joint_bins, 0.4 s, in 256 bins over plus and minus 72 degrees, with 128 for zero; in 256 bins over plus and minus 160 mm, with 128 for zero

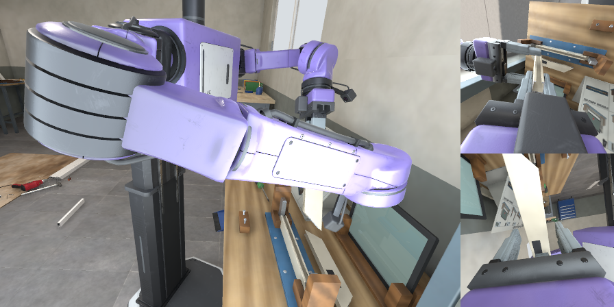R joints 81 56 80 99 -7 -75 -76, 433 -93 280, -34 84 -42, -93 -37 0, 70. L joints 99 27 85 114 -72 -73 -48, 419 -62 329, 16 -39 -91, -34 84 -42, 22. Torso joints 837. Base. Camera 429 -604 496, -35 86 -37, 92 40 5

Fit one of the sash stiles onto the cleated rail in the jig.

136 134 127 121 133 110 135 232 134 130 124 132 130 126 149 2 128 128 128 128
